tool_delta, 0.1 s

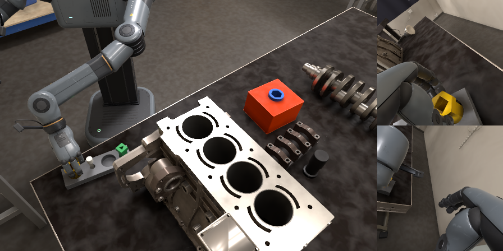R -587 621 618, 0 100 0, 10 0 -100, 96, tips 17 -13 122, 29 106 123, 6 107 125, -18 107 121. L -357 799 473, 1 100 0, -60 0 80, 38, tips 17 -19 123, 26 -75 125, 6 -74 124, -13 -40 64. Camera 1568, 2 77 63, 100 -3 0

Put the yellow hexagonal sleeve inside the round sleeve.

R500500500 L500500483500500500485t502474493i499514497m500513496r500500497
